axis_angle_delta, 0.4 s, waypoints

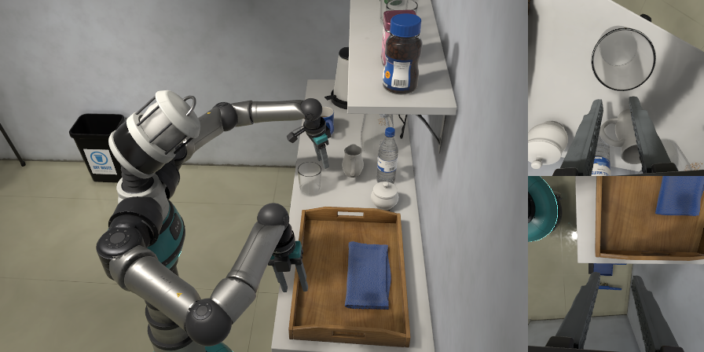R 393 -107 204, 17 0 -99, 98 -2 17, 39. L 433 496 123, 15 15 -98, -50 86 5, 32. Camera 507 -996 1285, -14 76 -63, 99 13 -7

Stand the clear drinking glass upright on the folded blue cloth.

right position: 0.0 0.0 0.0
left position: -2.3 -2.9 -0.4
